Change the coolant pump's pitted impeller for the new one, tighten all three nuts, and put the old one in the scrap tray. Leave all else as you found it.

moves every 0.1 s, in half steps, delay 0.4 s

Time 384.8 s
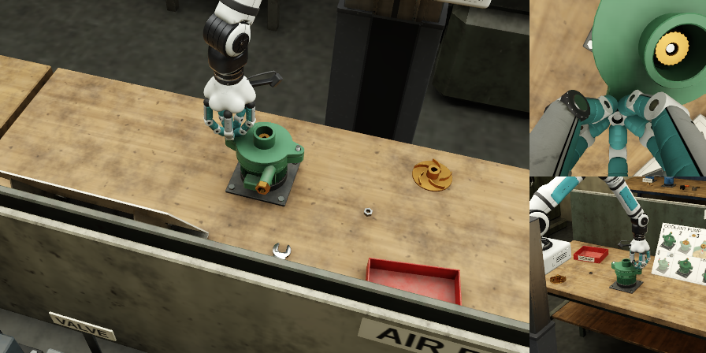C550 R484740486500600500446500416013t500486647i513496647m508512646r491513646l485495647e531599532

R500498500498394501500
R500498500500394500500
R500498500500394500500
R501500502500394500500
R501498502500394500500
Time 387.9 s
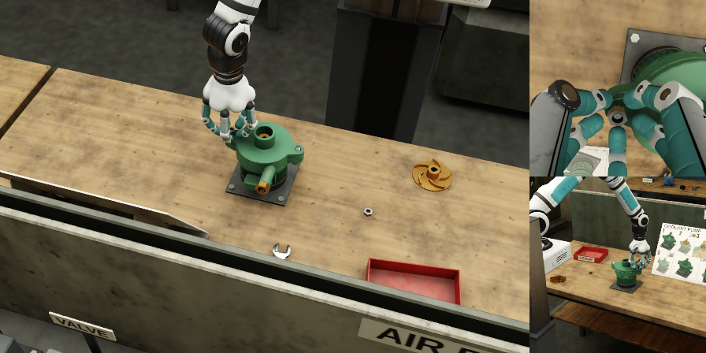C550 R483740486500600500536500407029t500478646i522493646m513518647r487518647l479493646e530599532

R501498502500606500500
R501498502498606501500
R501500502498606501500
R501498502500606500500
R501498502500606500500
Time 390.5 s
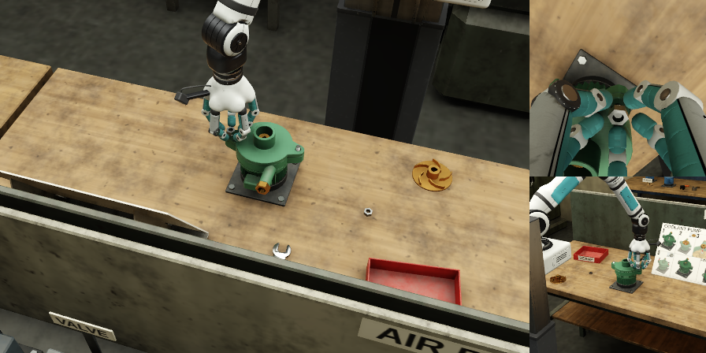C550 R484740486501600500558500582028t500478646i521493646m513518647r487518647l479493647e530599532

R501498502500450500500t500505500i496502500m499499499r504495500l505501500
R501498502501414502500t500501499i499501499m498497498r502498498l502501499
R501500502500398500500t500504497i494502496m495492495r505495495l506503496
R501498502500394500500t500507496i489503494m493487493r508491493l510504494
R500498500500394500500t500509495i487503493m491486491r509490492l511505493
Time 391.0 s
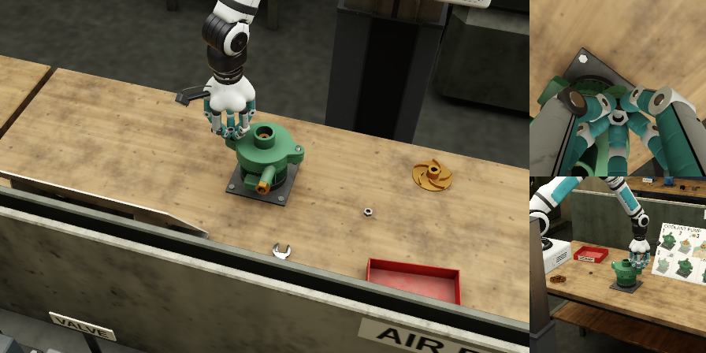C550 R484740486500600499551500586016t500484647i517494647m509513648r491512647l486495647e530599532

R500496500500394500500m492486492
R500496500500394500500i489504494m493486492
R500496500498394501500r508490493
R500496500497394499500i489505494m494486492
R500496500500392500500
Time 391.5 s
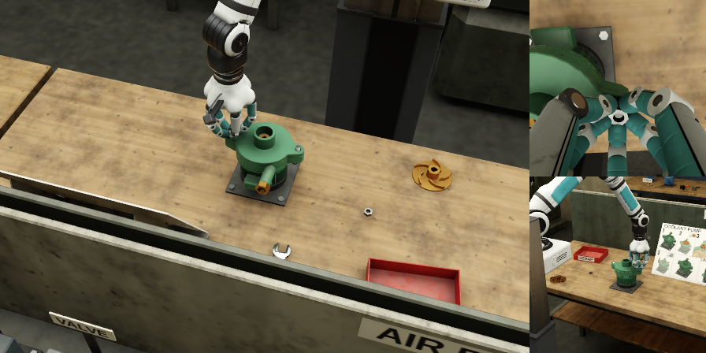C550 R484740486500600501464500593013t500486646i515494646m508513647r492511647l488496646e530599532

R500496500500392500500
R502496499500394500500
R502496499500394500500
R503496501500394500500
R503496501500394500500
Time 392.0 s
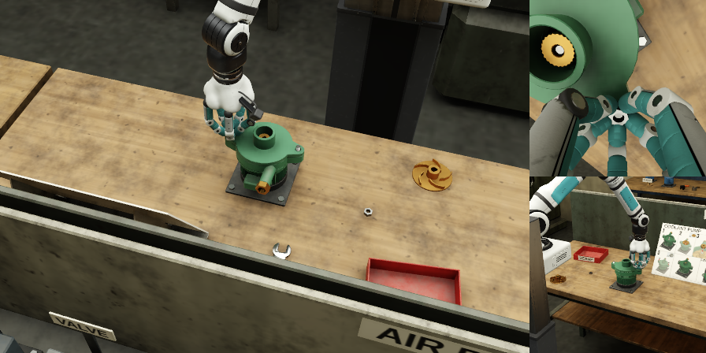C550 R483740486500600500402500520013t500486646i515494646m508513647r492510647l488496646e530599532

R503496501500394500500
R504498500500394500500m495485492r509491493
R504498503500394500500
R504498503500394500500
R504498503502394499500
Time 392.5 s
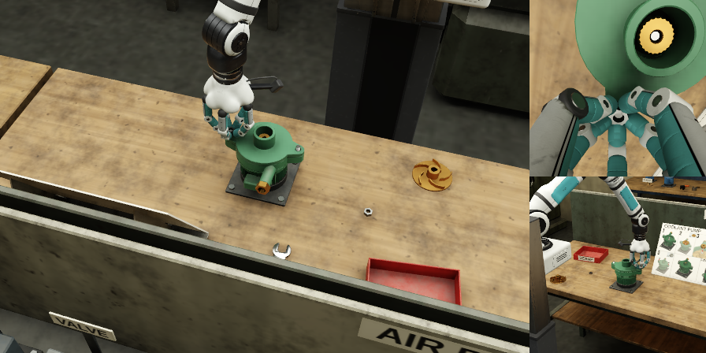C550 R483740486500600500430500428013t500486646i515494646m508513647r492510647l488496646e530599532

R504498503502394499500i489506493
R504498503500394500500
R504498503500394500500
R504498503500394500500
R504498503500394500500
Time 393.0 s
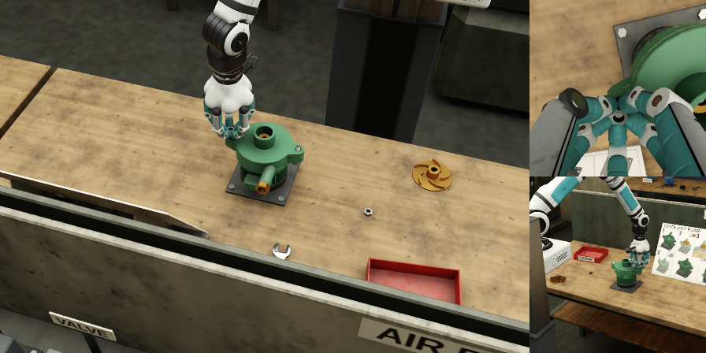C550 R483740486500600500522500402013t500486646i515494646m508513647r492511647l488496646e530599532

R502496504500394500500
R502496504500394500500i490507493m495484491l510504494
R502496504500394500500
R502498504500394500500
R500498504500420500500
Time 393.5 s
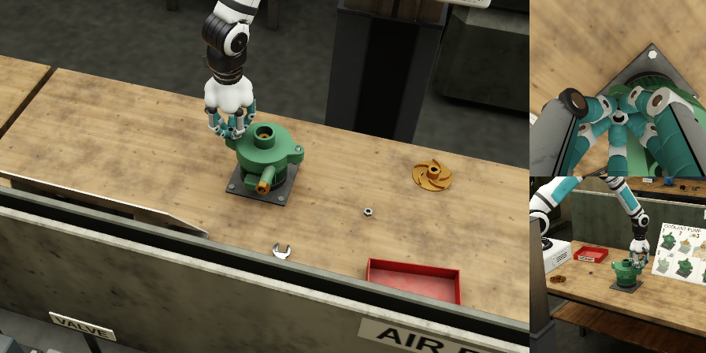C550 R483740486500600500594500465013t500486646i515494646m508513647r492511646l488496646e530599532

R500496504500464500500
hold
hold
Rt500505497i492505496m496489494r506494496l507503496
R499496503498506501500t500502499i498502499m499497498r502498499l502501499
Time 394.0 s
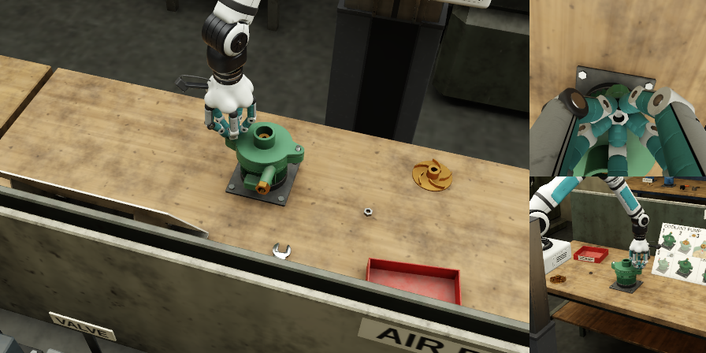C550 R484740486501600500584499554013t500486646i515494646m508512647r492511646l488496646e530599532

R499496503498510501500t500499500i501500500m501500500r500501500l499500500
R500498504501520502500m501500500
R500498504501554502500t500499500m501500500r500500499
R501498502500588500500i501500499m501501499r500500499l500499499
R501498502499602498500t500497499i503499499m502503499r498502499l498498499
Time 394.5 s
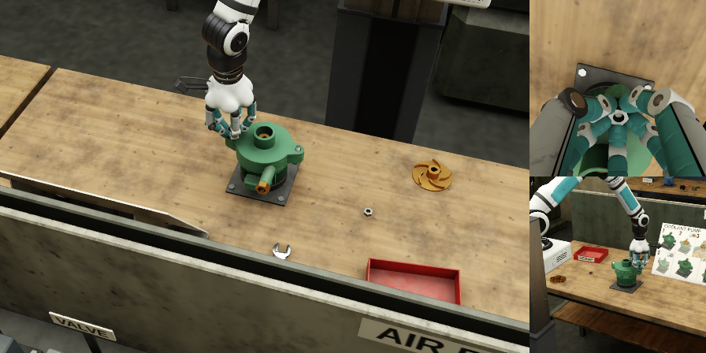C550 R484740486500600499583500555014t500485646i516494646m509513648r492511647l487496647e530599532

R501500502500606500500t500494499i505498500m504505499r495506499l494497499
R501500502500606500500m503504500r495507500l494497500
R501498502500606500500t500498500i502500501r497504500
R501498502500606500500t500500501r499501501l498500501
R501498502500606500500
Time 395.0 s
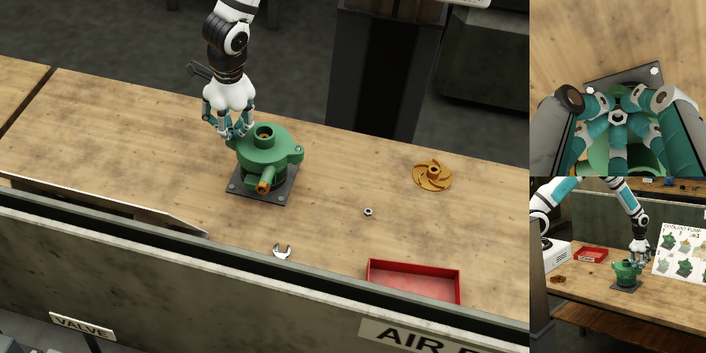C550 R483740486500600500600500491020t500481646i518494645m511515647r490514646l484495646e531599532

R501498502500606500500r501499500l501501500
R501498502500606500500
R501498502500606500500
R501498502500606500500
R501498502500606500500
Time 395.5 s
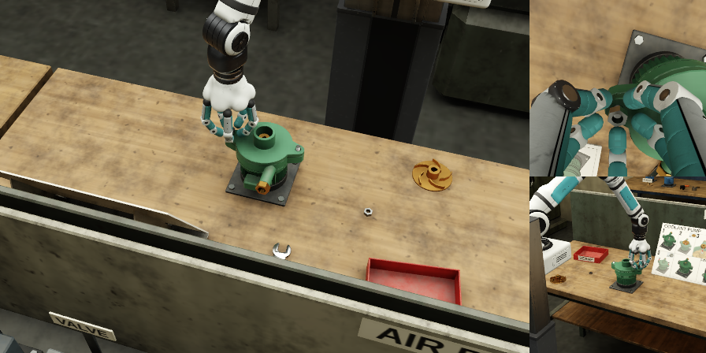C550 R483740486500600500547500412029t500478647i521493646m513518647r486518647l478493647e531599532

R501498502500606500500
R501498502500606500500
R500498500498606501500
R500498500498606501500
R501498502500606500500
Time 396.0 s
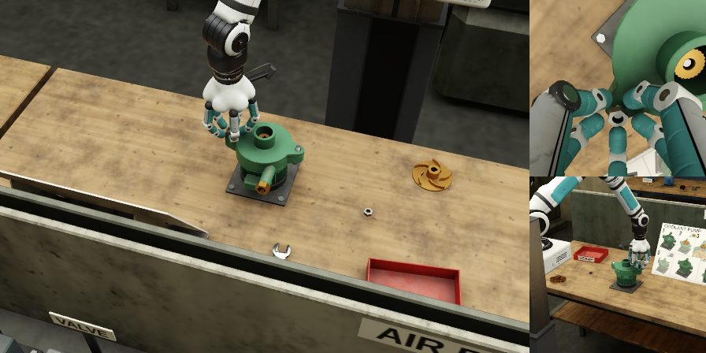C550 R484740486500600501451500413028t500478647i521493646m513518647r487518646l479493647e531599532

R502498504500606500500
R502498504500606500500
R501498502500606500500
R501498502500606500500
R501498502498606501500
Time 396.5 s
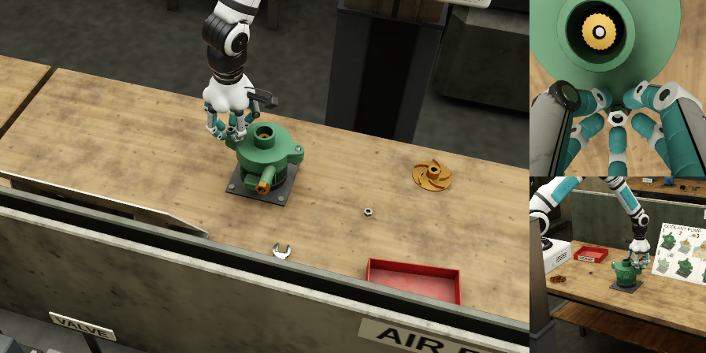C550 R483740486500600501400500494028t500478647i521493646m513518647r487518646l479493647e530599532

R501498502498606501500
R501498502500606500500
R502498504500606500500
R501498502500606500500
R501498502500606500500
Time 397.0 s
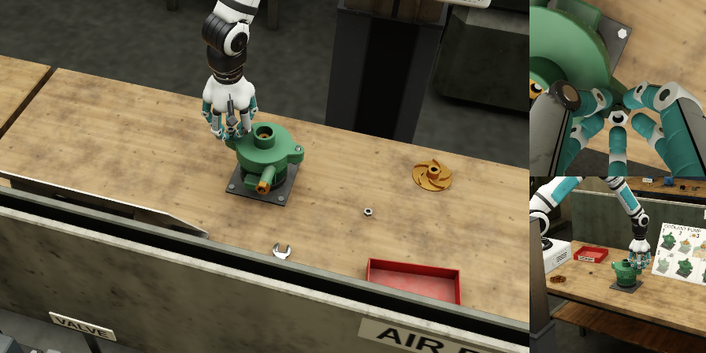C550 R483740486500600500440500580028t500478647i521493646m513518647r487518646l479493647e530599532

R501498502500606500500
R503498501500578500500
R503498501500536500500
hold
hold
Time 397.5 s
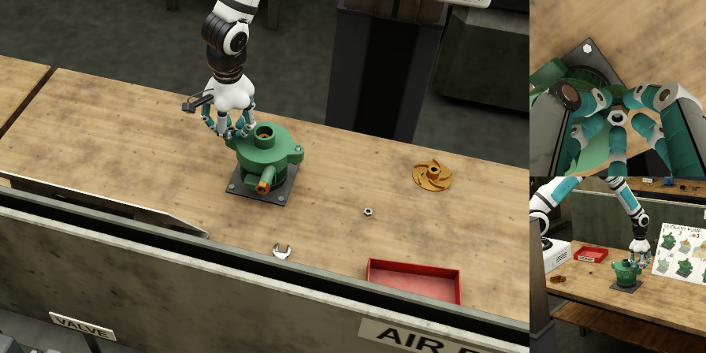C550 R483740486500600500535500594028t500478647i521493646m513518647r487518646l479493647e530599532

R501498502500498500500t500503500i499500500m499498500r501499500l502501500
R501498502500496500500t500505500i496501500m497496500r503496500l505501500
R501498502500494500500t500506500m497496500l505501500
R501498502500494500500t500506500i496501500m497495500r503496500l505501500
R499498503500494500500t500506500i496502500m497495500r503496500l505502500
